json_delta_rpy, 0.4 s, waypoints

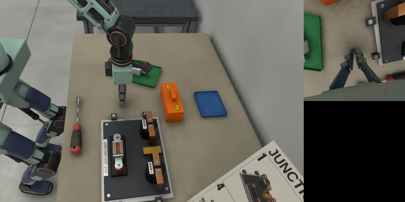R 507 -85 26, 0 0 -100, 14 -99 0, 9. Camera 555 -620 674, 7 63 -77, 100 0 9

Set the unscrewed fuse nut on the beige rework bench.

{"arm": {"position": {"x": -0.3, "y": 0.6, "z": -1.0}, "rotation": {"roll": 0.0, "pitch": 0.0, "yaw": 0.1}, "grip": 0.17}}
